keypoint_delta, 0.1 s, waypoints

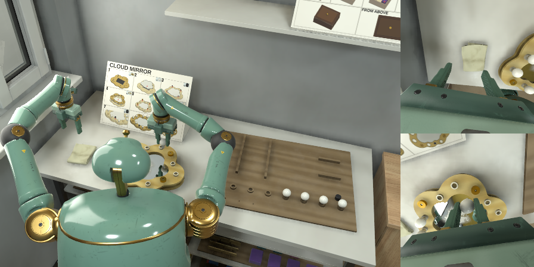R -132 1054 1185, 1 100 -1, 94 -1 -33, 30. L -518 1023 1227, 0 100 0, 92 0 -40, 70. Base. Camera 1163, 1 65 76, 100 -2 0

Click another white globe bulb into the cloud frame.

R441501525506500503493501506 L499499500501501499501501499 B500501500
